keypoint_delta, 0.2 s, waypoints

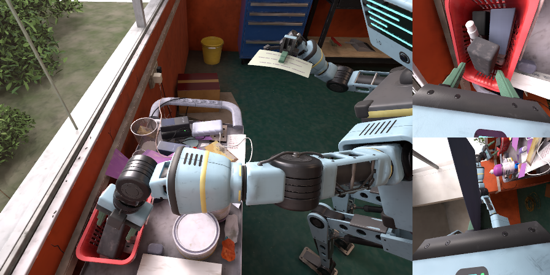R 279 411 800, -41 -2 -91, -4 100 -1, 2. L -225 574 249, -44 89 -10, 87 39 -30, 70. Camera 1458, 0 71 70, 100 0 0

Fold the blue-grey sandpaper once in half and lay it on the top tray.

R500500500499505500500496500 L517476518511504513502503515
